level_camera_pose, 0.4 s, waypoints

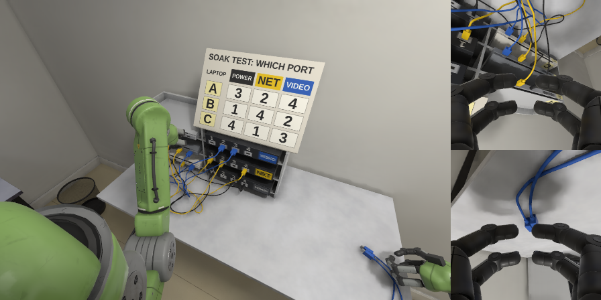R 532 675 234, -27 77 58, -91 0 -42, 13, tips 19 -15 129, 18 14 129, -18 14 129, -18 -14 129. L -200 436 531, -11 79 60, -98 0 -18, 19, tips 18 17 130, 18 -18 130, -18 -18 130, -18 18 130. Base. Head 25 41. Camera 1536, 0 66 75, 100 0 0
R633669308473577558409500458013t500500500i500500500m500500500r500500500 L450609383489579560402500482019t500500500i500500500m500500500r500500500 B500500500 E500500

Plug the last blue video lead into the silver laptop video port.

R630680310468565569409500458011t500500501i500499501m500499501r500501501 Lt500501500 E499500
